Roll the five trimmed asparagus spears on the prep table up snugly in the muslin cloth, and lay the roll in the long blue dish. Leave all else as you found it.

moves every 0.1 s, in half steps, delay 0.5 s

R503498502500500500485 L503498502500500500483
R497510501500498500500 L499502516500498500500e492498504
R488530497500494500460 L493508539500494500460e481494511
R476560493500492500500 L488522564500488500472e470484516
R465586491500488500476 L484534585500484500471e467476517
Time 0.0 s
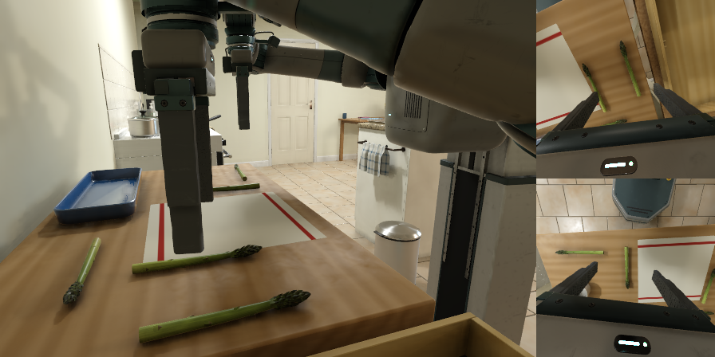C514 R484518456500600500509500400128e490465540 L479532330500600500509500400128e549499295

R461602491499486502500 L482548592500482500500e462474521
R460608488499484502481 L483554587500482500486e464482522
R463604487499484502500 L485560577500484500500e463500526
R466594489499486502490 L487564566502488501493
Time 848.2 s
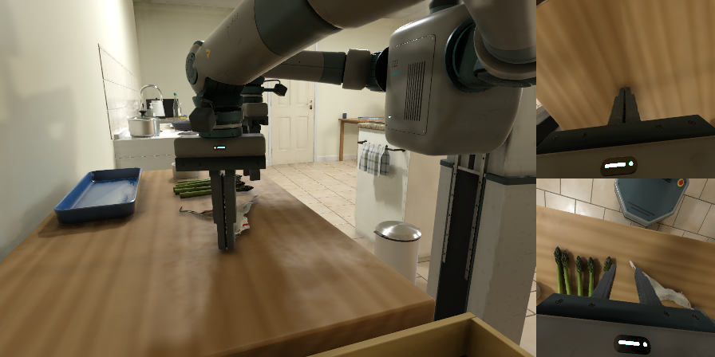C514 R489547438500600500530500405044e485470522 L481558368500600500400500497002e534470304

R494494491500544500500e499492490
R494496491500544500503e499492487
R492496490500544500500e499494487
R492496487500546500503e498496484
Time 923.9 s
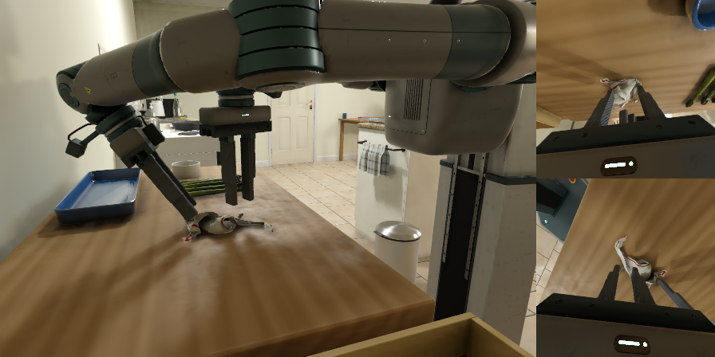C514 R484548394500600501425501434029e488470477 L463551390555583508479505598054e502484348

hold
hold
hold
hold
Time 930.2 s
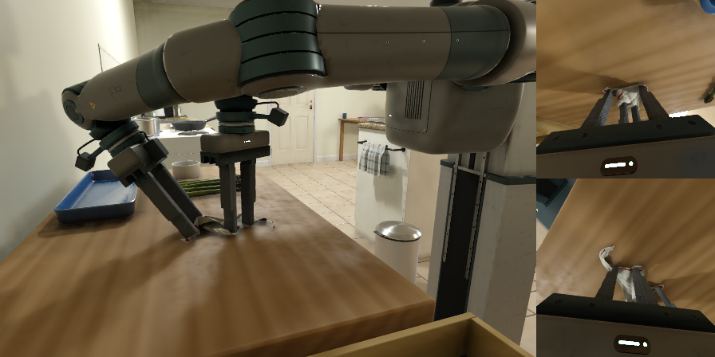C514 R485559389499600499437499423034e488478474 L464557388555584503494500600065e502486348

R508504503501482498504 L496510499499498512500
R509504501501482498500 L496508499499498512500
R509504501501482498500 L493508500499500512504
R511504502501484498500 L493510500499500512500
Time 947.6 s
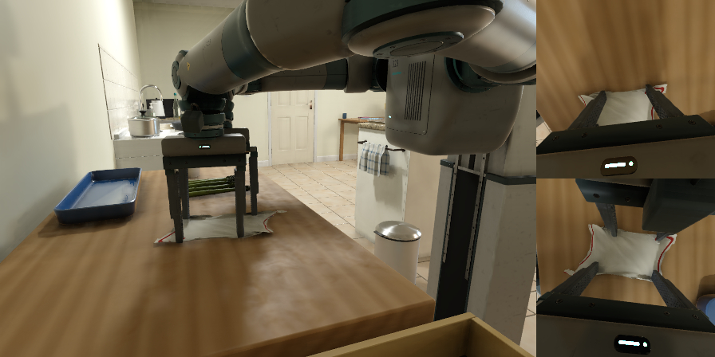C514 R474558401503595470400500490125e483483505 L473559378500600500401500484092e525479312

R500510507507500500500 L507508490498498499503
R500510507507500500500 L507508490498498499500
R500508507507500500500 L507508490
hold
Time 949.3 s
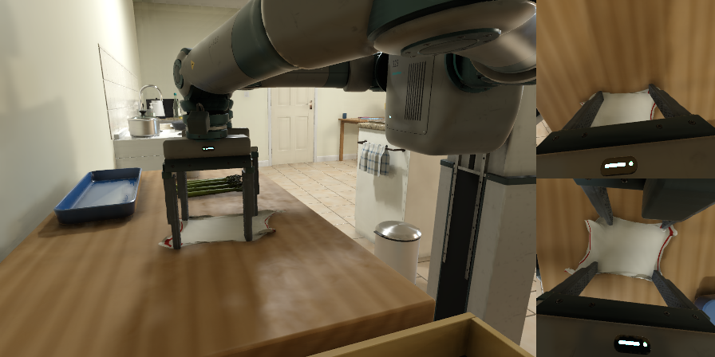C514 R474558402502598482401500488127e484480497 L475559374500600500402500479106e528479308

R498508511513498502500 L512508482498498499503
R496508509513498502500 L511508481
R496508509512498501500 L510508485497498501500
hold
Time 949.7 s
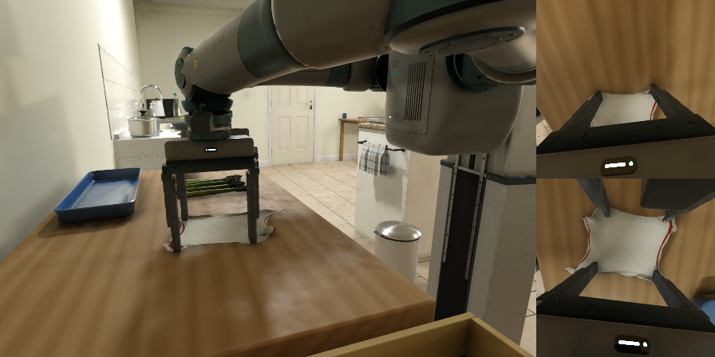C514 R474559402501599489401500487127e484478493 L476559371500600500402500478112e530480306

hold
hold
L505510496498500499505
R500508507 L506508492
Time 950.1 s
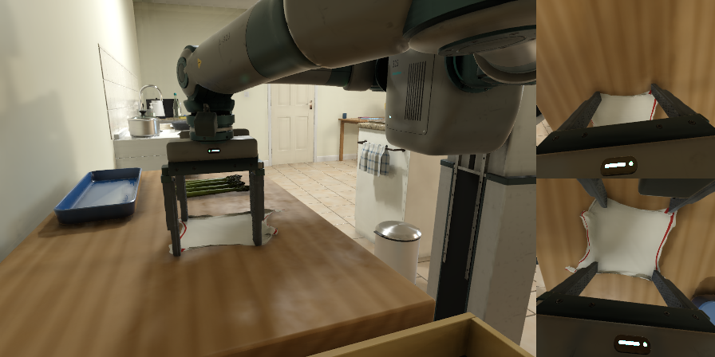C514 R474559403501600496401500485127e485477489 L478559368500600500403500477117e533480304

R499508509502500501500 L507508490498500499504
L508508488
R499508512 L509508487
R499508512502498501500 L510508485
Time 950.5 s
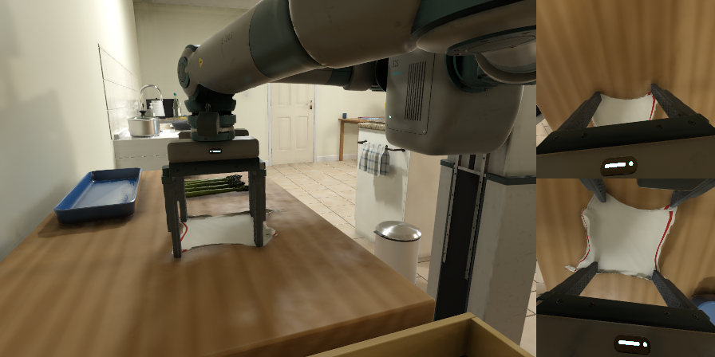C514 R473559403500600498401500484127e485476487 L478559367500600500403500476117e533480304

R499508512 L510508485497500498503
R499508512 L509508487
R499508512502498501500 L509508487497500498505
R498508511 L509508487
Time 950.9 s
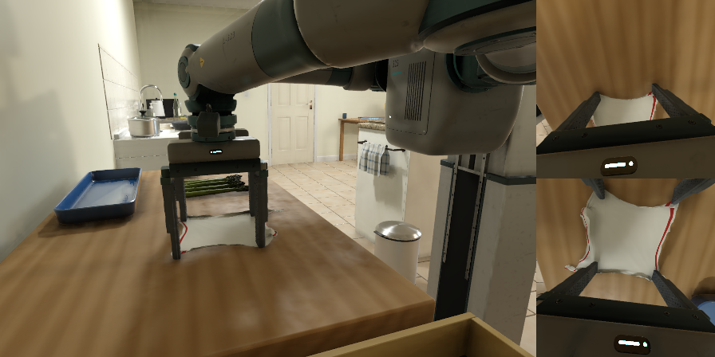C514 R473559403500600499401500484127e485476487 L479559366500600501403500476121e534480303

R498508511500498500500 L509508487499498497500
R498508511 L510508485
R499508512502498501500 L509508487
L507510490
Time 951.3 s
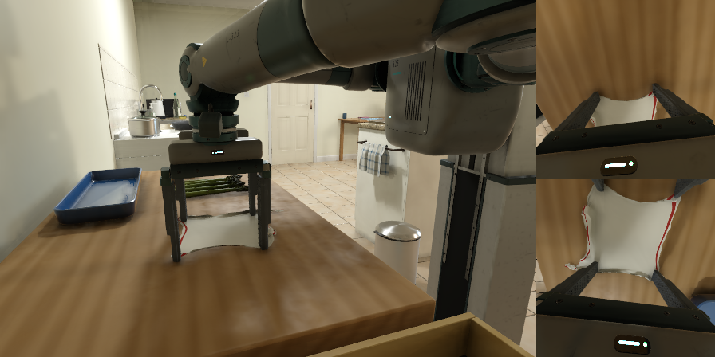C514 R473559404500600499401500483127e485476488 L479559364500600500403500476125e536480302

hold
R499510509
hold
hold
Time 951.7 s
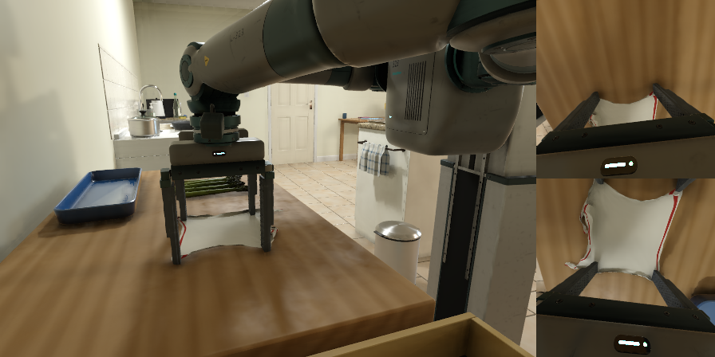C514 R473559405500600498402500482127e485476488 L480559363500600501403500475126e537480301

L505508496
R499508509 L506510494
L508510491497500498500
R498508511500498500500 L508508488
R498508511 L509508487
R498508513 L509508487
L509508487
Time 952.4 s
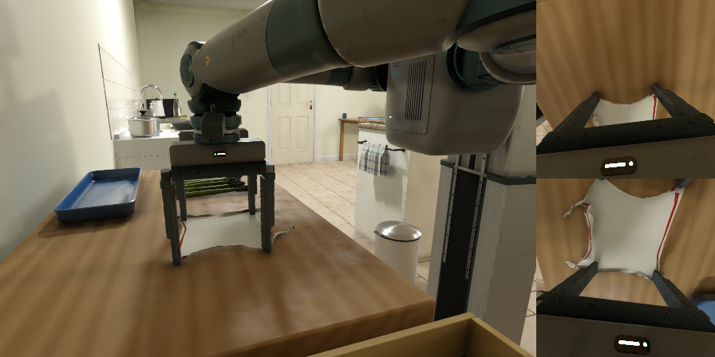C514 R473559405500600499402500481127e485476489 L480559362500600501403500475125e538480300

R499510512502498501500 L509508487
R499508512 L509508487
R498508513 L509508487
R498508513502498501500 L509508487
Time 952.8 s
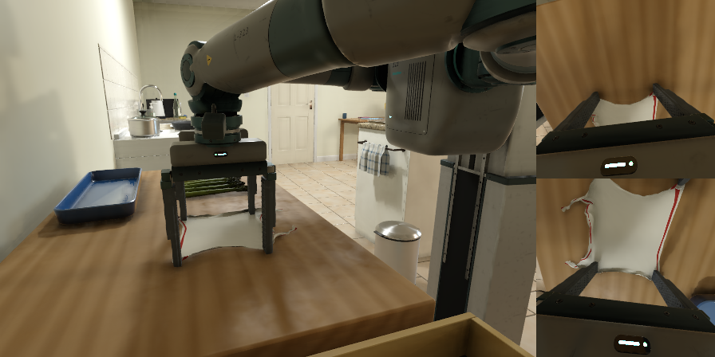C514 R473559405500600498402500480127e485476489 L481559361500600501403500475125e539480299

L509508487
R499508512 L509508487
R498510511502498501500
L507510493
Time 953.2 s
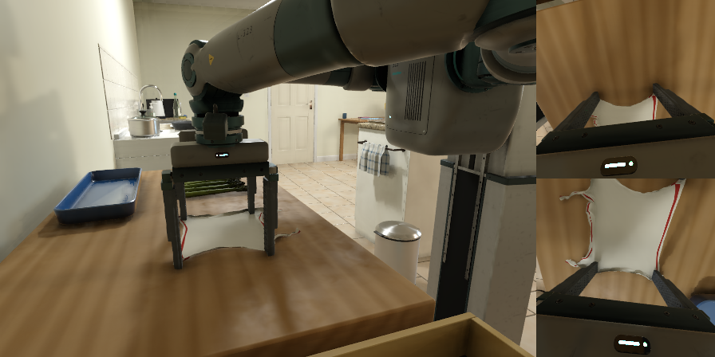C514 R472559406500600498402500479127e485476490 L482559359500600501403500475125e540480299

R499508509
hold
hold
R500500507 L505502496
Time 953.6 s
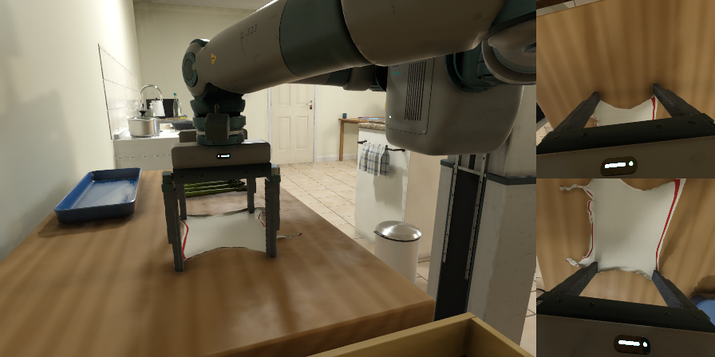C514 R472559407500600498402500478127e485476491 L482559358500600501403500475125e542480298

R500494507 L504496498
R501490506 L504490501
R503486502500500500490 L503488507498498499490
R504486501498500499490 L502488511499500502490
R503490499496500499490 L501492513499500502486
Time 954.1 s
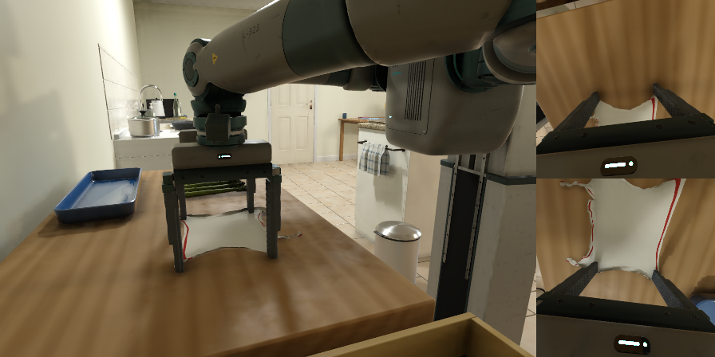C514 R472559407500600498402500478127e485476491 L483559357500600501403500475125e542480297

R502494497496500499490 L499496516
R502498497494498498484 L497496519498500499487
R503498495494498498500 L496498524
R503498495494498498472 L497498527498502499487
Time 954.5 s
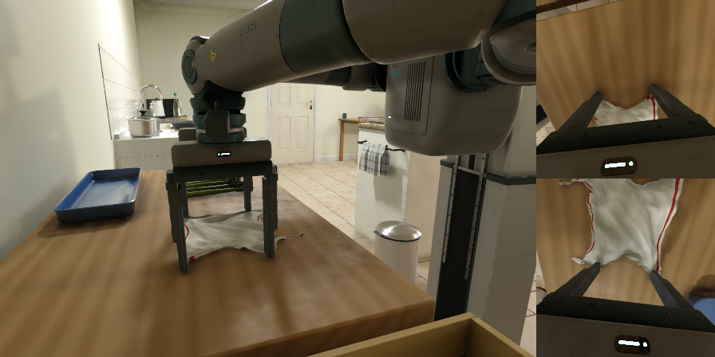C514 R472558407500600499402500478118e485475491 L483558357500600500403500475116e542480297

R503498492493500500500 L497498529
R504498491493500500488 L495496533500502500486
R504498491494500498500 L496496535
R506500492494498498500 L493498536
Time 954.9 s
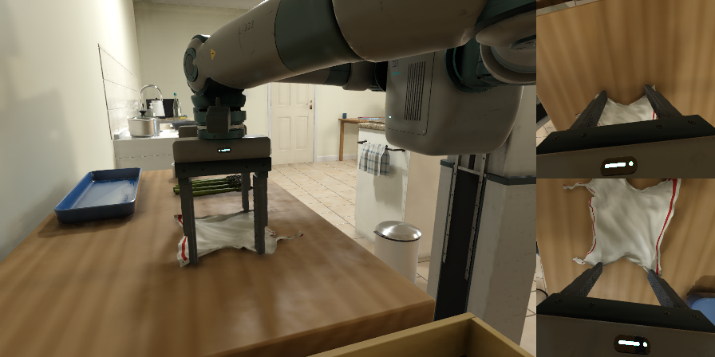C514 R472557407501600496403500477092e484475492 L482557360500600499403500475088e541480298

R503500495 L497498527
L499498516
hold
hold
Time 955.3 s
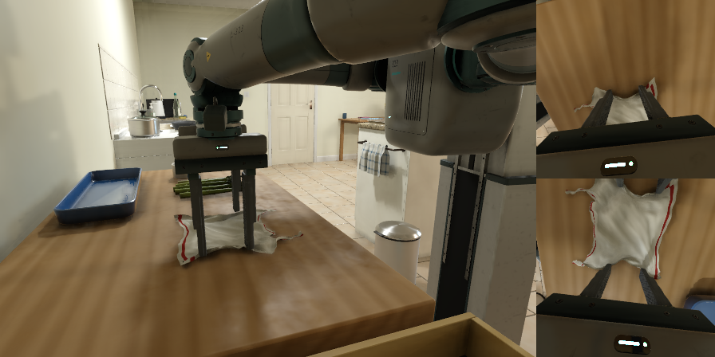C514 R472557405502600492403500477066e484476493 L481557364501600499403500476061e537480301

hold
hold
R504498498497500501497 L499500504500500500503
R506498492494500498495 L500500507500500500496
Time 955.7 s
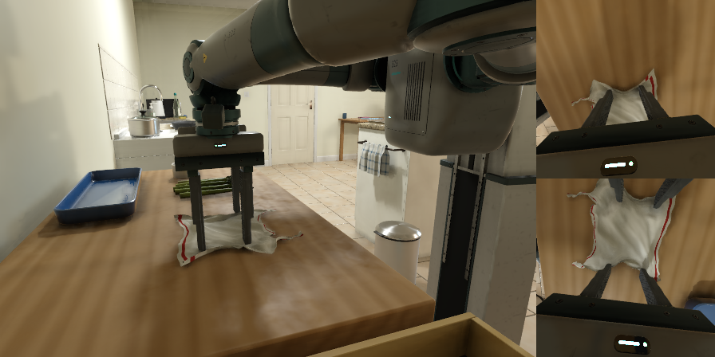C514 R472557404502600490403500476066e484477494 L480557368501600499403500476061e534480304

R506498487491498499500 L499500509
R507498486489498498497 L501500510502500501494
R507498486489498498500 L501500510e494498506
R507498486489498498497 L501502510502500501497
R507500486491498499500 L499500509
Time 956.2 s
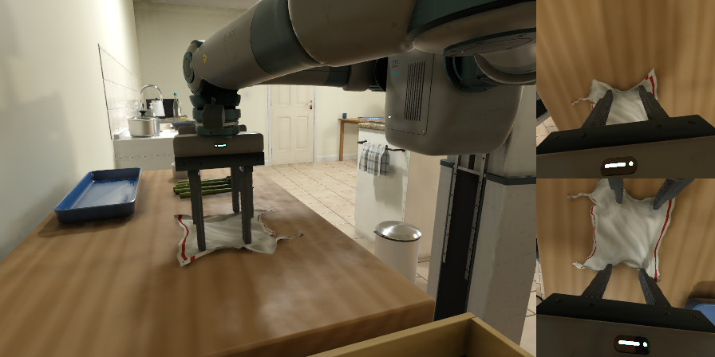C514 R473557404502599490403500476061e484477494 L480557368501600499403500476061e533480304

R507500486492498497500 L500500507
hold
hold
hold
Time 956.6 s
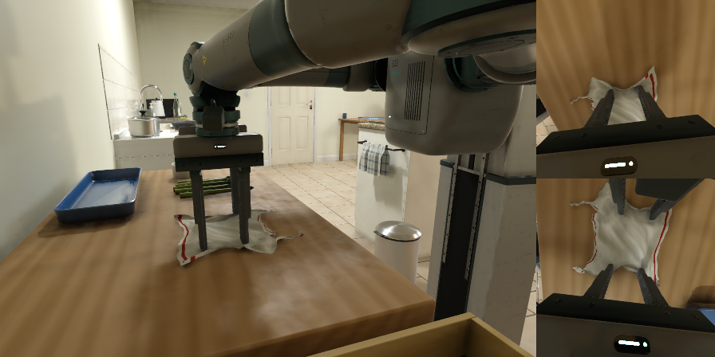C514 R474557401504599484403500475055e484479495 L480558370500600500403500476052e533480304

R502498501 L501498503499500502504
hold
L501498503500500500497
hold
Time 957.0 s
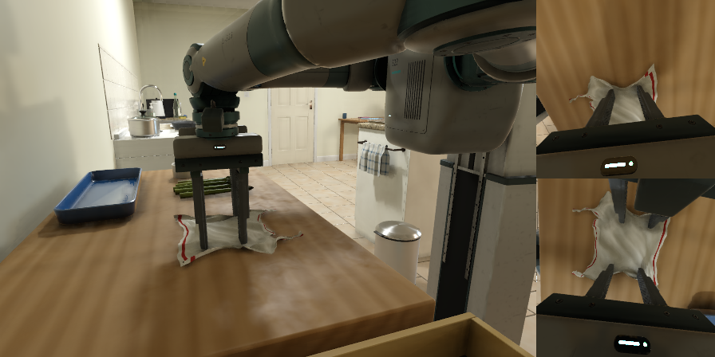C514 R474557398506598481403500474055e484480495 L480558370500600500403500476052e532480305

L503498502
hold
hold
hold
